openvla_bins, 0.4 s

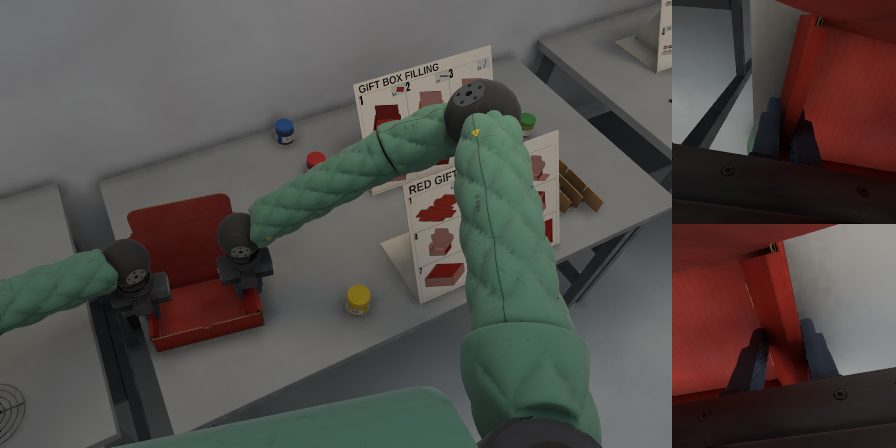R -197 149 1185, -4 61 79, 95 -21 21, 32. L -401 198 1141, -4 61 80, 96 -21 21, 9. Base. Camera 1076, 4 -61 -80

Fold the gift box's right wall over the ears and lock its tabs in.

126 135 136 128 128 128 77 128 128 128 128 128 128 12 128 128 128
